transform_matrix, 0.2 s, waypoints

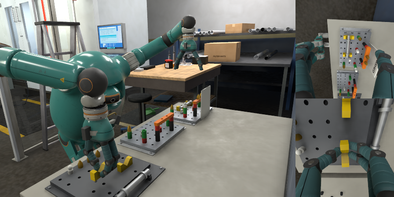R 509 -427 59, 0 -2 -100, 100 5 0, 12, tips 0 -15 145, 12 14 147, -12 14 146. L 417 333 226, 0 0 -100, 100 -1 0, 126, tips 0 75 145, 12 -74 147, -12 -74 147. Base. Camera 908 -757 390, -56 78 -27, 82 57 -4
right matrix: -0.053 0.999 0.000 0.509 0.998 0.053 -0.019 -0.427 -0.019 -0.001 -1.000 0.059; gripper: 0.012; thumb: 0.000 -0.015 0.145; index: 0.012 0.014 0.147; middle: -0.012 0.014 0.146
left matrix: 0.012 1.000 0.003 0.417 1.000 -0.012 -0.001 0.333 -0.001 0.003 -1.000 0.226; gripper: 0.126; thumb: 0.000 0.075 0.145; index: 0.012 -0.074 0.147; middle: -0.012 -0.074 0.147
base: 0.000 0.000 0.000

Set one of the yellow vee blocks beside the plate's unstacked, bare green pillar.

right matrix: -0.194 0.981 0.002 0.501 0.981 0.194 -0.018 -0.390 -0.019 -0.001 -1.000 0.079; gripper: 0.000; thumb: 0.000 -0.007 0.142; index: 0.012 0.007 0.144; middle: -0.012 0.008 0.144
